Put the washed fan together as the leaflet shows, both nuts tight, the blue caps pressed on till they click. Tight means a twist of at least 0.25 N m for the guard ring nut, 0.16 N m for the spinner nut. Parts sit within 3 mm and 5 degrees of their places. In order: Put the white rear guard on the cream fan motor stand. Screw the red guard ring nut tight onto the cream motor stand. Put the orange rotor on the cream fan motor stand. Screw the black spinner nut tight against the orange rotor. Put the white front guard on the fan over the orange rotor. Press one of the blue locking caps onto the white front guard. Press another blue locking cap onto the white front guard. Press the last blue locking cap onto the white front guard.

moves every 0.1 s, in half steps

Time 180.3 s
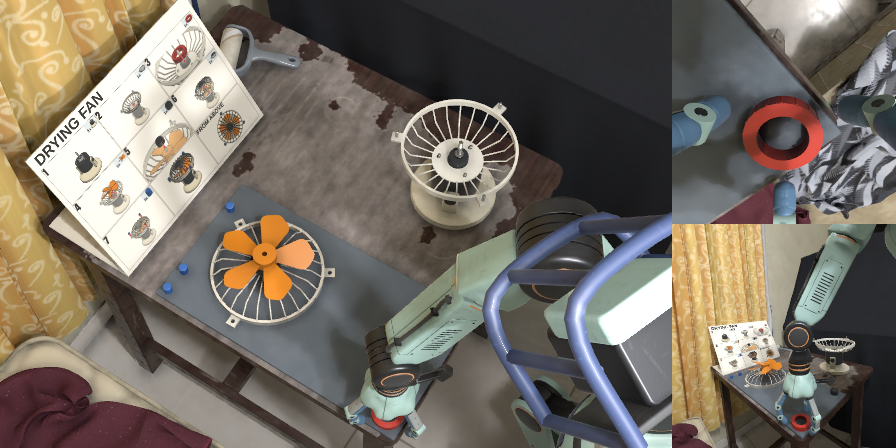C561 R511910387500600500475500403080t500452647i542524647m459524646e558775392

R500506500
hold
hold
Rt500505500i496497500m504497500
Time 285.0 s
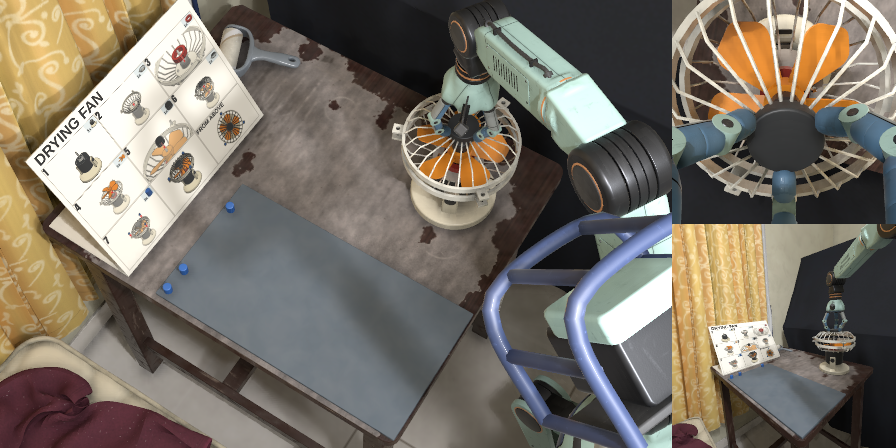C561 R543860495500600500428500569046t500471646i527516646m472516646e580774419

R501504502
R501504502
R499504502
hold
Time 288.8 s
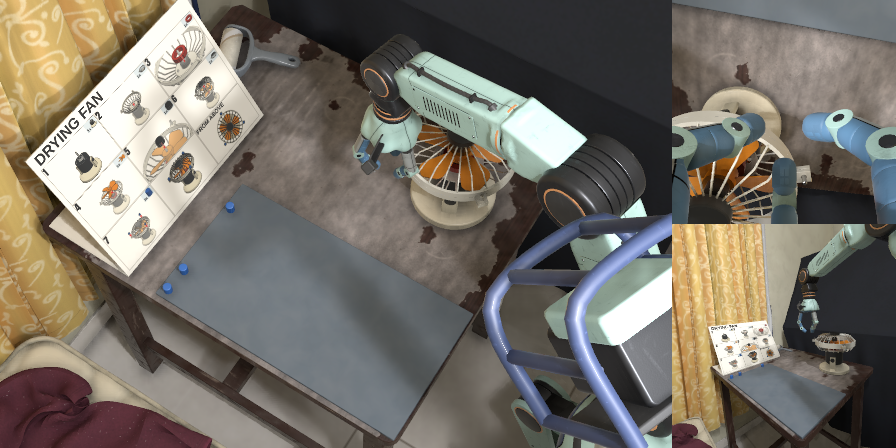C561 R509858474500600500442500581027t500478645i518510645m481511645e570775415

R406528445501518502500t500507497i491495496m509494496
R410536444501520502500t500498501i502501501m498501501
R415540447499520502500
R417544448498518501500
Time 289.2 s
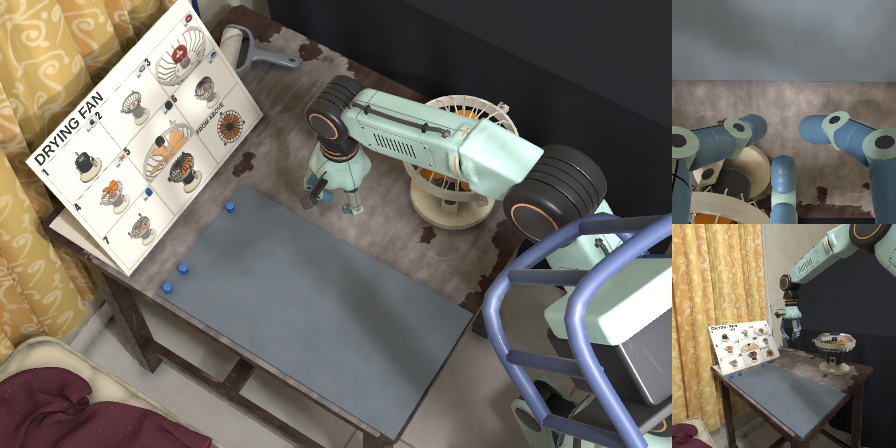C561 R489866462500600500455500589027t500478646i518511646m481511645e560781414

R420544450500518500500m498501501
R417546448501518502500
R415548447499516502500
R418554450499514502500
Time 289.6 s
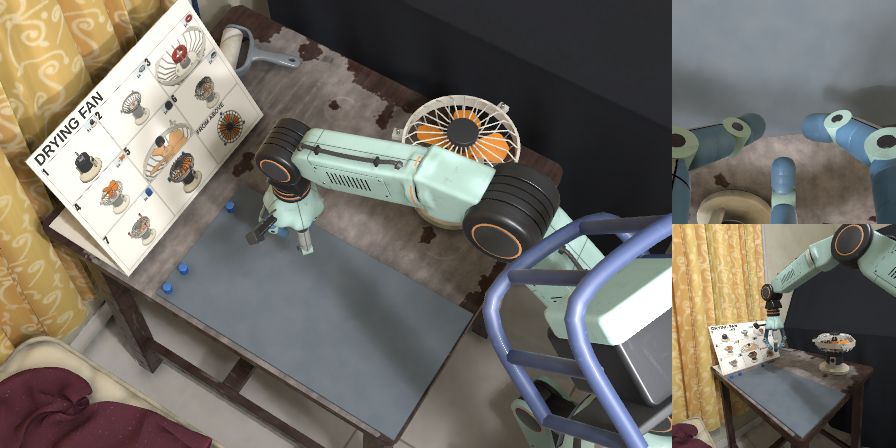C561 R471877450500600500467500594030t500477646i519511646m480511646e547790414

R426560456501512502500
R446570469501508502500
R466578481501506502500
R483570492
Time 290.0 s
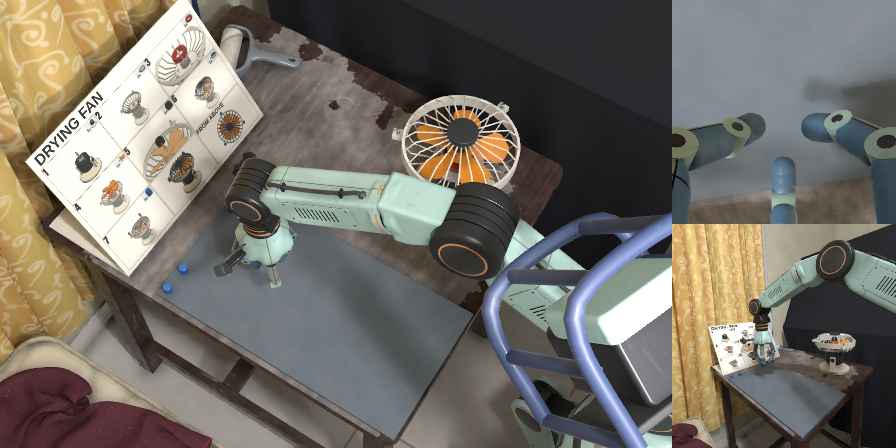C561 R460892444500600500473500596030t500477646i519511646m480511646e537801413

R495556497
R500530500
hold
hold
hold
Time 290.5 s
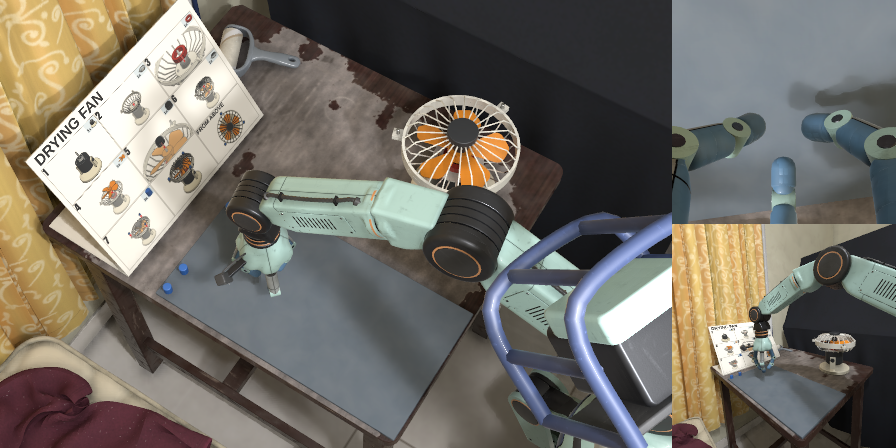C561 R460898444500600500473500596030t500477646i519511646m480511646e535804413

hold
B501500500
B507497500
B519492500
B533486500
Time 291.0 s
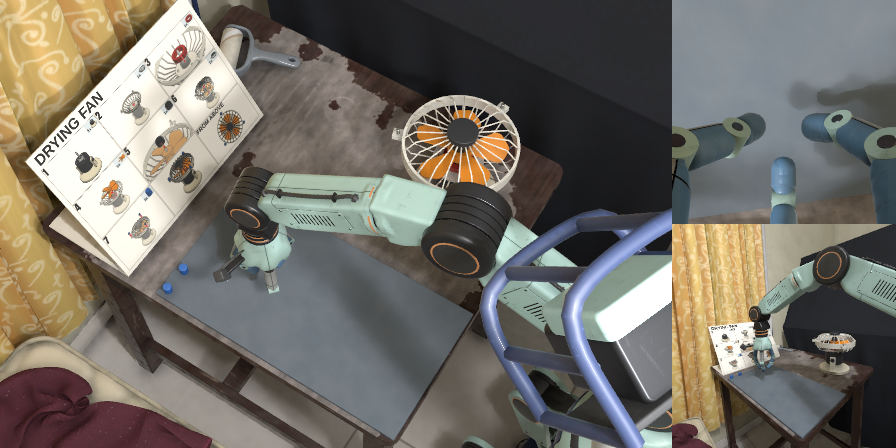C561 R458897447499600501473499596030t500477646i519511646m480511646e533804417

B544482500
R499504504 B551479499
B553478499
B551479500
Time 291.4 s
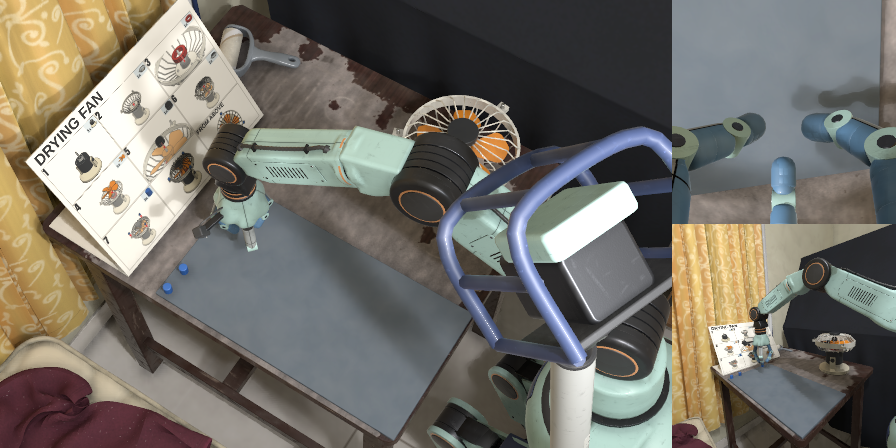C561 R448898468500600500473500596030t500477646i519511646m480511646e523804437

B546481500
B537485500
B525490500
B511496500
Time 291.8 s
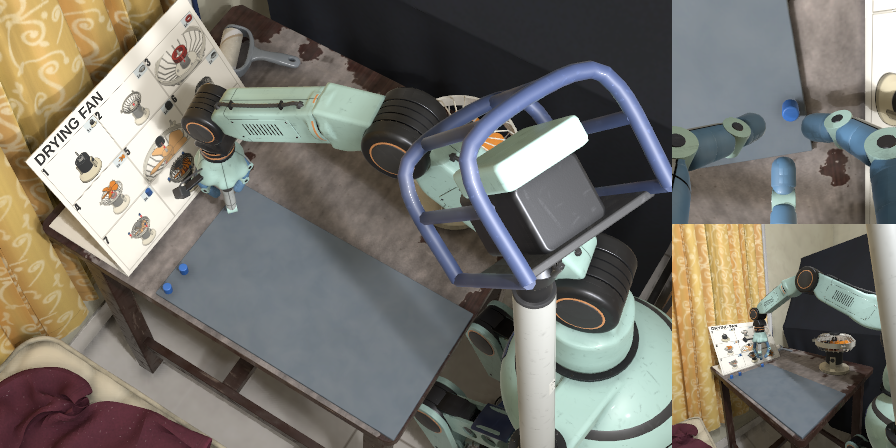C561 R439898485500600500473500596030t500477646i519511646m480511646e515804454

hold
hold
hold
hold
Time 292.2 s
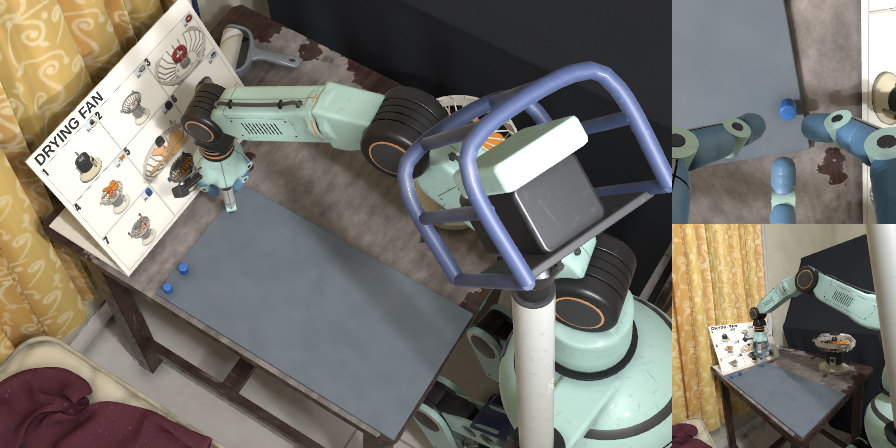C561 R439898484500600500473500596030t500477646i519511646m480511646e514804454

hold
hold
R499522502
R500542506
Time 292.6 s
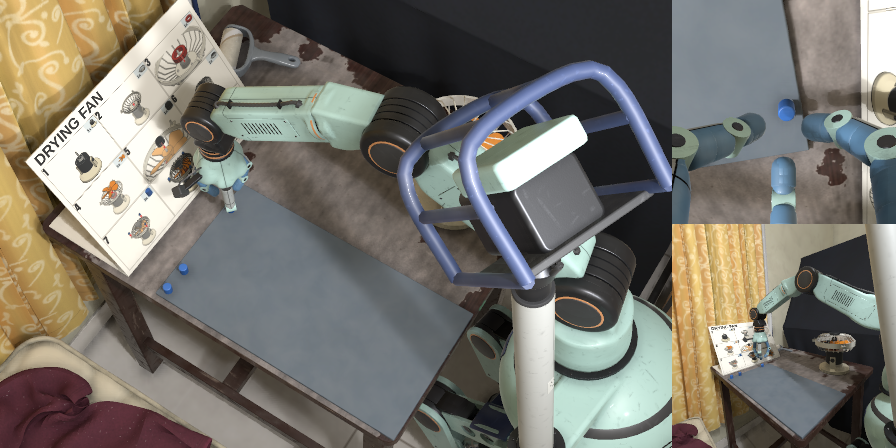C561 R439900485500600500473500596030t500477646i519511646m480511646e514805454

R500544506
R499534502
R500526500
R502520499
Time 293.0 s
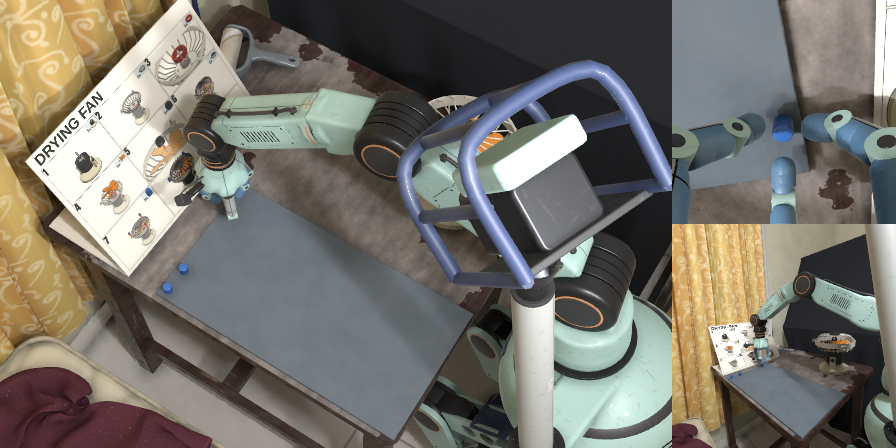C561 R439908486500600500473500596030t500477646i519511646m480511646e512808455

R502514499
R500510500
R498508501
R498506501
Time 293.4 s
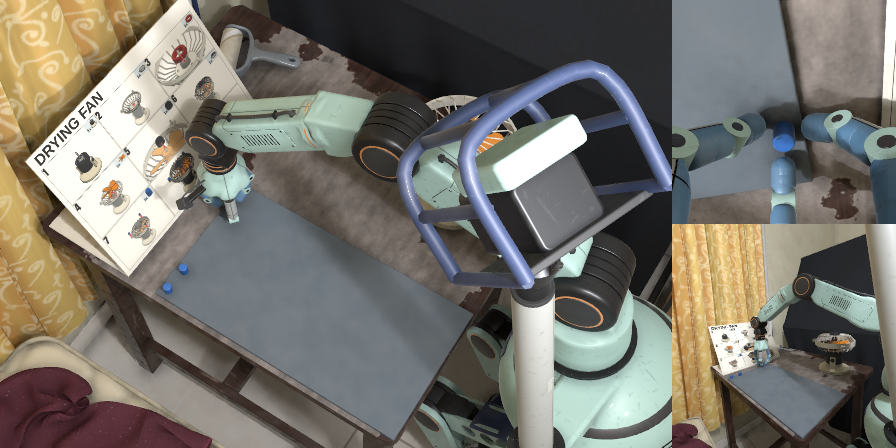C561 R439910486500600500473500596030t500477646i519511646m480511646e511810456

hold
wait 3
Rt500504500i497498500m503498500
hold
Rt500504500i497498500m504498500
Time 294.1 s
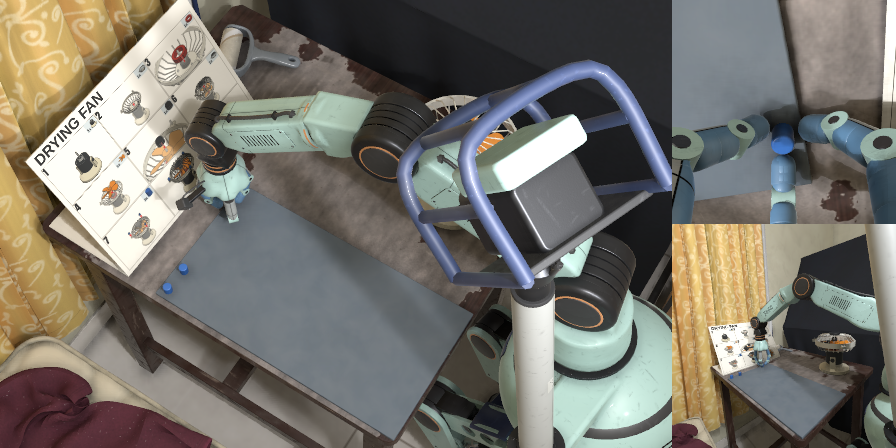C561 R439911486500600500473500596024t500481646i517510646m482510646e511810456

Rt500504500i496498500m504498500
Rt500504500
Rt500504500i496498500m504498500
Rt500504500i496498500m504498500
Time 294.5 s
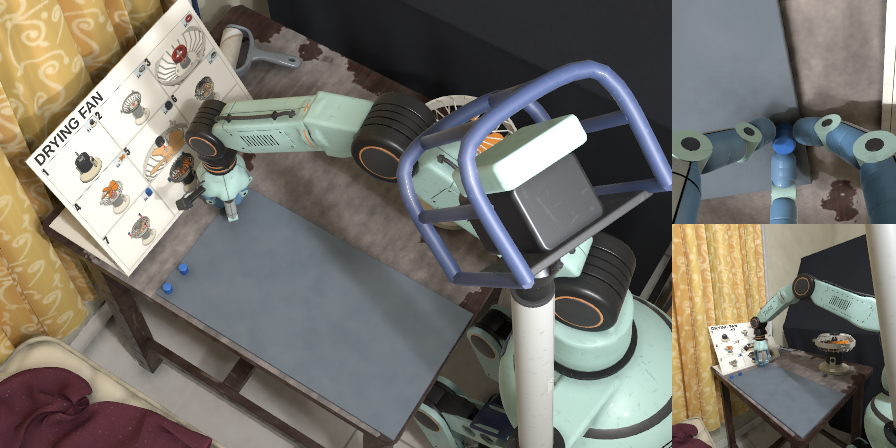C561 R439911486500600500473500596015t500485646i513508646m486508646e511810456

Rt500504500i496498500m504498500
Rt500501500i499500500m501500500
Rt500504498i495497497m506497497
Rt500508496i490494494m511494494
Rt500510495i487492492m514492492
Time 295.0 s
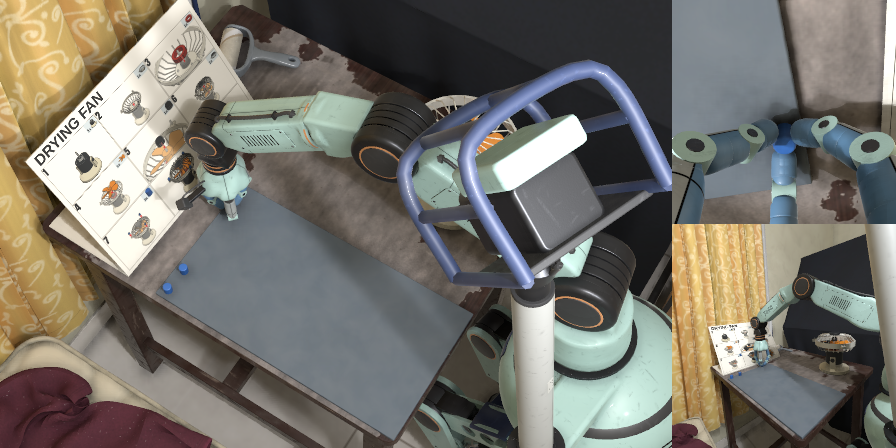C561 R439911486500600500473500596011t500487646i512507646m488507646e511810456

Rm513492492
R500496500t500509495
R500472500m512493493
R502444501
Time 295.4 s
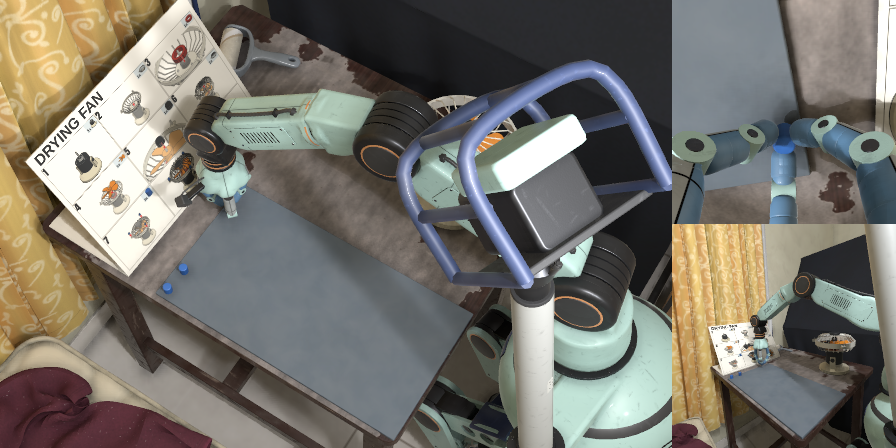C561 R439906486500600500473500596011t500487646i512506646m488507646e512809455

R513422503
R526410505
R551416511
R569430516
